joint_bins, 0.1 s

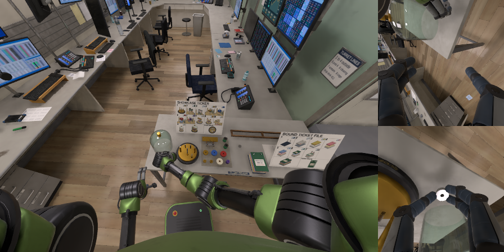R joints -49 19 57 -39 -85 -53, 465 102 48, 18 12 -98, -40 92 4, 16, tips 0 -16 144, 12 17 146, -12 16 146. L joints 5 -38 129 0 -87 1, 326 243 176, 70 7 -71, -71 -6 -70, 98, tips 0 58 145, 12 -57 146, -12 -57 147. Torso joints 843. Base. Camera 105 -4 989, 58 -6 -81, -9 -100 0

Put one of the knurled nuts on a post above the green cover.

130 116 145 127 122 133 2 128 128 128 128 128 128 128 128 128 128 128 128 128 128 128 199 128 128 128 128 128 128 128 128 128 128 128 128 128
